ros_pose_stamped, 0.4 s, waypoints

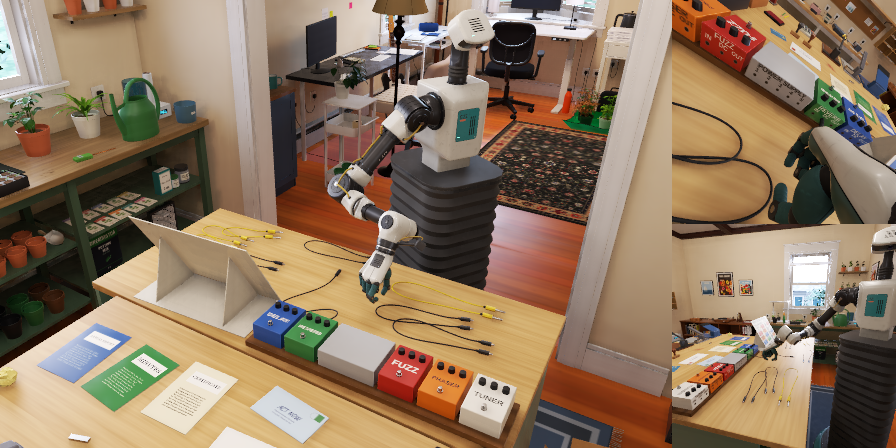R 360 -487 51, 1 5 -100, 46 -89 -4, 12, tips 17 28 107, 17 66 108, 6 43 74, -10 40 66, -21 39 59. Base. Camera 1550 -1187 1051, -79 37 -48, 43 90 0
pose: {position: {x: 0.3601, y: -0.4870, z: 0.0512}, orientation: {x: -0.971, y: -0.237, z: -0.010, w: 0.023}}
gripper: {position: 0.0115}
thumb: {thumb_x: 0.0173, thumb_y: 0.0280, thumb_z: 0.1068}
index: {index_x: 0.0173, index_y: 0.0661, index_z: 0.1080}
middle: {middle_x: 0.0063, middle_y: 0.0430, middle_z: 0.0737}
ring: {ring_x: -0.0099, ring_y: 0.0404, ring_z: 0.0662}
little: {little_x: -0.0213, little_y: 0.0386, little_z: 0.0595}
base: {forward: 0.0000, left: 0.0000, turn_left: 0.000}

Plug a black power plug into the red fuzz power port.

pose: {position: {x: 0.3639, y: -0.4571, z: 0.0424}, orientation: {x: -0.934, y: -0.359, z: -0.001, w: 0.001}}
thumb: {thumb_x: 0.0173, thumb_y: 0.0278, thumb_z: 0.1066}
index: {index_x: 0.0173, index_y: 0.0660, index_z: 0.1080}
middle: {middle_x: 0.0063, middle_y: 0.0431, middle_z: 0.0739}
ring: {ring_x: -0.0099, ring_y: 0.0405, ring_z: 0.0659}
little: {little_x: -0.0211, little_y: 0.0389, little_z: 0.0589}
base: {forward: -0.0001, left: -0.0001, turn_left: 0.000}
